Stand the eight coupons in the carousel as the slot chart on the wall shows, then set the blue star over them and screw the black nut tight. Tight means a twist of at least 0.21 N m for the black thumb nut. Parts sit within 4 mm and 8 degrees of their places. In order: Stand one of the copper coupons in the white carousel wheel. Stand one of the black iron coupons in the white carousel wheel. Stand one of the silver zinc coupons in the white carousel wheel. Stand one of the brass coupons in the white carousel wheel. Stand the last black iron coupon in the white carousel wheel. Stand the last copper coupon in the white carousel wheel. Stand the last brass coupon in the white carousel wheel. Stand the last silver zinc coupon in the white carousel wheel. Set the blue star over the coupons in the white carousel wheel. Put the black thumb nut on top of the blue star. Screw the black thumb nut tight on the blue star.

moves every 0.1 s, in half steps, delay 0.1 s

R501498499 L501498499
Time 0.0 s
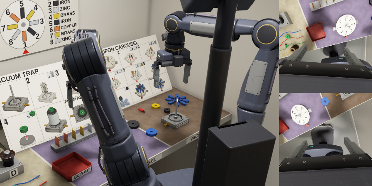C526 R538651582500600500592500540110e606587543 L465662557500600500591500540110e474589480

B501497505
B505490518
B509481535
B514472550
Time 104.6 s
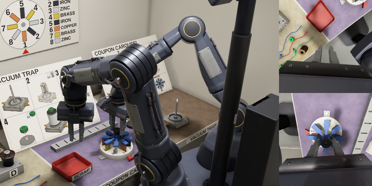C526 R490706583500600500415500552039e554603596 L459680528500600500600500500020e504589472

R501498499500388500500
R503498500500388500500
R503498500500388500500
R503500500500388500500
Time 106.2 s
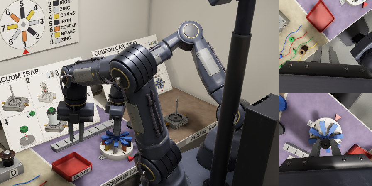C526 R490706583500600500489500401028e555614613 L459680528500600500600500500020e504589472

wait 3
R503500500500544500500
R503500500500590500500
R503500500500610500500
R503500503500610500500
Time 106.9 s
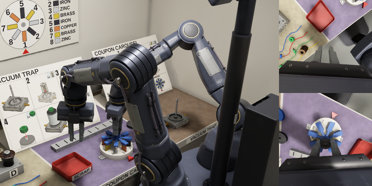C526 R490706583500600500460500408028e555612611 L459680528500600500600500500020e504589472

R503500503500612500500
R503500503501614501500
R504500504503614500500
R505500503501614499500
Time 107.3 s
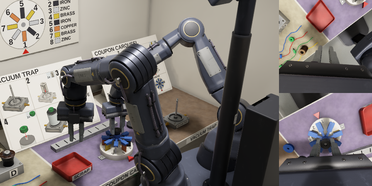C526 R490706582500600499407500464028e554608605 L459680528500600500600500500020e504589472

R505500503501612499500
R507500505501614499500
R507500505501612499500
R508500503501612499500
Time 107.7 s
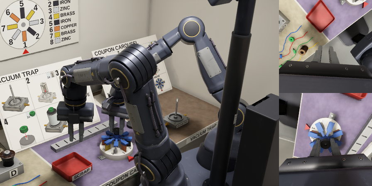C526 R490706582500600499410500543028e554604598 L459680528500600500600500500020e504589472

R508500503501612499500
R510500502501614499500
R510500502500612497500
R510500502500614497500
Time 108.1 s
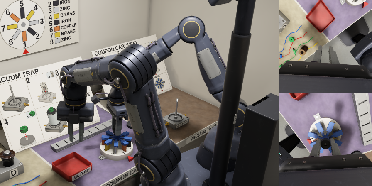C526 R489706583499600500468500595028e553601590 L459680528500600500600500500020e504589472

R511500501500612497500
R510500499499612499500
R510500499499612499500e493492453
R510500499499614499500
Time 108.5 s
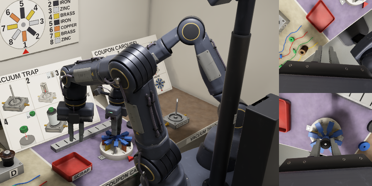C526 R489706583499600500546500589028e552599583 L459680528500600499600500500020e504589472

R509500498499610499500
R509500498499612499500
R507500496499614499500
R507500496499614499500
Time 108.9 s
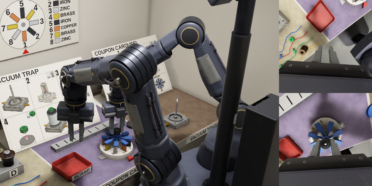C526 R490706583500600500596500528028e551598573 L459680528500600499600500500020e504589472

R507500496500612500500
R507500496500612500500
R504500496500612500500
R504500496499614499500
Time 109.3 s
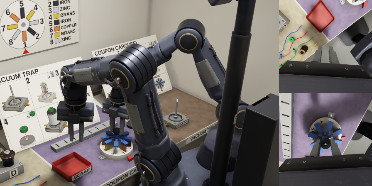C526 R490706583500600500587500450028e549598564 L459680528500600500600500500020e504589472

R504500496499612499500
R503500497500612500500
R503500497500612500500
R501500499500604500515
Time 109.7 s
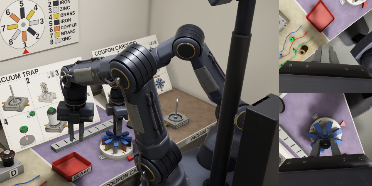C526 R490706583500600500523500403028e547601554 L459680528500600500600500500020e504589472

R503500500500566500511
R503500500500526500500
hold
R503498500500492500500
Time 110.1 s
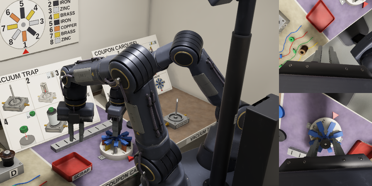C526 R490706583500600500474500403043e545603548 L459680528500600500600500500020e504589472

R503498500500454500500
R503498500500414500500
R503498500500394500500
R501498501500390500500
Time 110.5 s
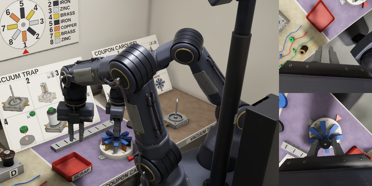C526 R490706583500600500505500400039e546602551 L459680528500600500600500500020e504589472

R503498500500388500500
R503498500499390501500
R503500500499390501500
R503500500500388500500
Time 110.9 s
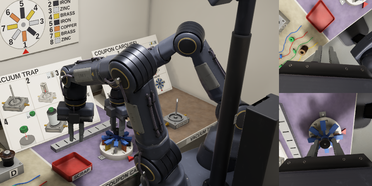C526 R490706583500600500575500434039e548599561 L459680528500600500600500500020e504589472

R501498499500386500500
R501498499500390500500
R503498500500388500500
R503498500500386500500
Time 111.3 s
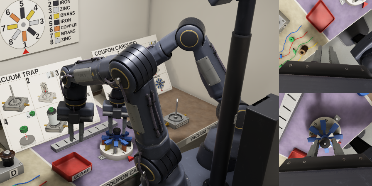C526 R490706583500600500600500507039e550598571 L459680528500600500600500500020e504589472

R503498500500388500500
R503498500500390500500
R503500500500390500500
R503500500500390500500
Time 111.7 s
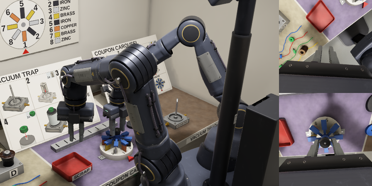C526 R490706583500600500563500578039e552599580 L459680528500600500600500500020e504589472

R503500500499388499500
R503498500499390499500
R503498500500390500500
R503498500500388500500
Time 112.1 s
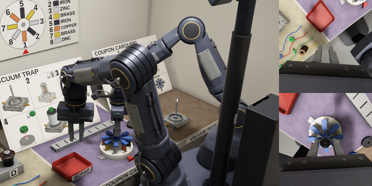C526 R490706583501600500489500599039e553600588 L459680528500600500600500500020e504589472

R503500500500388500500
R501500499499386501500
R501500499500388500500
R503498500500390500500
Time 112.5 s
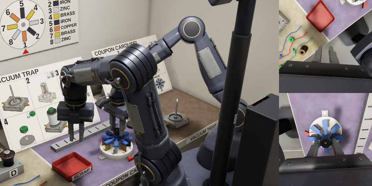C526 R490706583500600500420500560039e554603596 L459680528500600500600500500020e504589472

R503498500500390500500
R503500500500390500500
R501500499500386500500
R503498500500390500500
